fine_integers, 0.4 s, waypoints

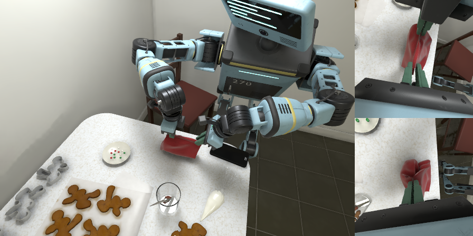R 530 -283 110, -13 -1 -99, -99 -2 13, 3. L 531 -174 114, -11 -54 -84, -99 -1 13, 10. Camera 1030 -127 722, -68 -19 -70, -30 95 4
52955,-28340,11032,21685,-21262,-1302,296,53103,-17447,11447,18979,-18055,4217,988

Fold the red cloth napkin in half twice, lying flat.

57817,-28272,5090,21340,-20911,-1883,46,58087,-17134,5590,18921,-17616,3623,643
